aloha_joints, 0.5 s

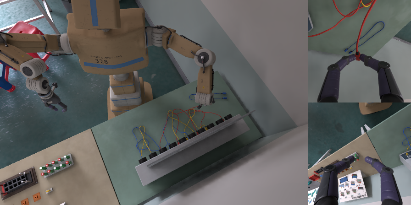R joints -28 141 49 123 -67 28 90, 362 -304 1167, 20 -4 -98, 26 97 1, 25, tips 0 -21 146, 0 21 147. L joints 110 48 -143 76 -83 10 153, 308 587 975, -33 35 -88, -73 -68 1, 6, tips 0 7 144, 0 -15 145. Torso joints 575. Base. Camera 731 167 2144, -34 4 -94, 11 99 1
[1.921, 0.846, -2.495, 1.324, -1.443, 0.177, 2.676, 0.05, 0.000, 0.007, 0.144, 0.000, -0.015, 0.145, -0.490, 2.467, 0.861, 2.142, -1.176, 0.483, 1.574, 0.20, 0.000, -0.021, 0.146, 0.000, 0.021, 0.147, 0.575, 0.000, 0.000, 0.000]

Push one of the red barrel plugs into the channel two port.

[2.012, 0.952, -2.499, 1.386, -1.309, 0.094, 2.322, 0.00, 0.000, -0.010, 0.134, 0.000, 0.009, 0.133, -0.491, 2.467, 0.861, 2.142, -1.176, 0.483, 1.573, 0.19, 0.000, -0.020, 0.146, 0.000, 0.021, 0.147, 0.575, 0.000, 0.000, 0.000]
